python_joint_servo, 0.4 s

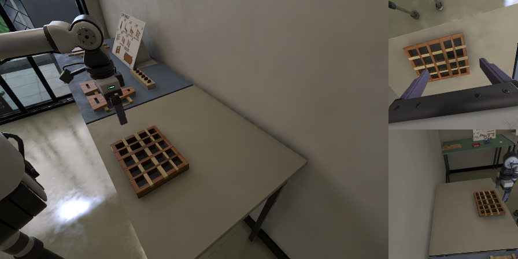R joints -112 104 74 128 69 93 163, 494 245 196, 0 -1 -100, 5 100 -1, 110. Torso joints 608. Base. Camera 391 -282 542, 46 59 -67, 78 -62 -1
arm.servo_j([-1.946, 1.820, 1.293, 2.242, 1.199, 1.622, 2.850])
arm.gripper.move(0.110)
torso.move(0.608)
base.move(0.000, 0.000, 0.000)

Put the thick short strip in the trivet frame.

finish()
